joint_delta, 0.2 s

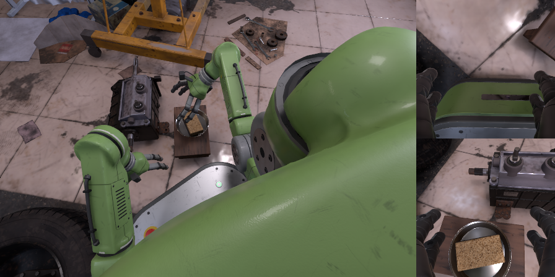R joints 24 -31 85 51 92 -131 58, 477 -189 270, 22 65 -73, 93 -37 -5, 122, tips 18 -69 147, 18 69 147, -18 69 146, -18 -69 147. L joints -31 -55 87 86 105 164 -134, 312 61 268, 0 0 -100, 0 -100 0, 126, tips 18 74 147, 18 -74 147, -18 -74 147, -18 74 147. Torso joints 41. Camera 79 -35 864, 33 -24 -91, -59 -81 0

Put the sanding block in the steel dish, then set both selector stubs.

R431567515473422503609499t500500500i500500500m500501500r500499500 L500501498501501500500500
